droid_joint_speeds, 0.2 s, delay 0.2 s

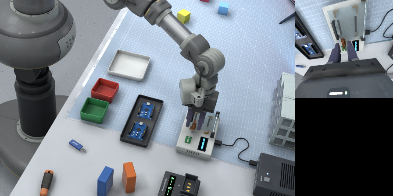R joints 17 78 -13 33 7 67 69, 680 -264 823, 0 -12 -99, 100 0 0, 24. Torso joints 102. Camera 711 -1258 1862, -13 70 -70, 96 27 9

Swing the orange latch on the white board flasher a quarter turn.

[-0.01, -0.02, 0.00, 0.04, 0.00, -0.02, 0.00, 0.93, 0.000]
